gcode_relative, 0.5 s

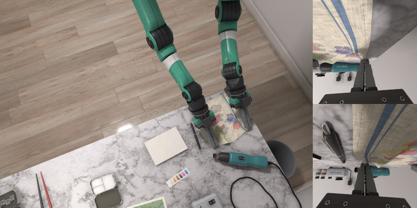R 617 -91 18, 82 11 -56, -10 99 6, 2. L 602 74 19, 83 4 -56, -10 99 -7, 1. Base. Camera 691 -378 989, -31 13 -94, 38 92 0

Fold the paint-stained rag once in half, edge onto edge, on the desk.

T1 G91 G1 X-9.4 Y6.0 Z111.5 A-1.5 B-10.9 C-0.2 S0.0
T2 G91 G1 X-9.5 Y10.2 Z111.0 A3.5 B-10.5 C0.1 S2.3
